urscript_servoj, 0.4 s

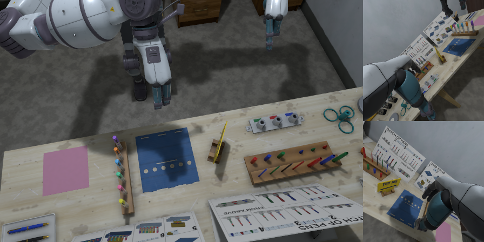R joints 117 26 -67 102 57 -102 64, 766 9 327, -5 -5 -100, 100 0 -5, 70, tips 22 13 153, 30 103 155, 6 103 155. L joints 31 80 20 128 77 -74 17, 591 426 294, 12 7 -99, -95 30 -10, 85, tips 21 14 152, 22 -129 153, 8 -55 93. Torso joints 399. Base. Camera 1201 -18 987, -43 9 -90, 20 98 1
servoj([2.0409, 0.4468, -1.1656, 1.7722, 0.9962, -1.7885, 1.1200]) # right
rq_move(106) # right
set_thumb([0.022, 0.013, 0.153]) # right
set_index([0.030, 0.103, 0.155]) # right
set_middle([0.006, 0.103, 0.155]) # right
servoj([0.5485, 1.4048, 0.3446, 2.2333, 1.3379, -1.2835, 0.3029]) # left
rq_move(72) # left
set_thumb([0.021, 0.014, 0.152]) # left
set_index([0.022, -0.129, 0.153]) # left
set_middle([0.008, -0.055, 0.093]) # left
set_torso([0.399])
set_base([0.000, 0.000, 0.0000])

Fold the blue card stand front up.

servoj([2.0317, 0.4347, -1.1790, 1.7159, 0.9782, -1.7598, 1.0825]) # right
rq_move(163) # right
set_thumb([0.022, 0.027, 0.153]) # right
set_index([0.030, 0.090, 0.155]) # right
set_middle([0.006, 0.091, 0.155]) # right
servoj([0.5569, 1.5947, 0.1803, 2.2260, 1.3570, -1.0103, 0.3265]) # left
set_thumb([0.021, 0.013, 0.152]) # left
set_index([0.022, -0.130, 0.153]) # left
set_base([0.000, 0.000, -0.0001])
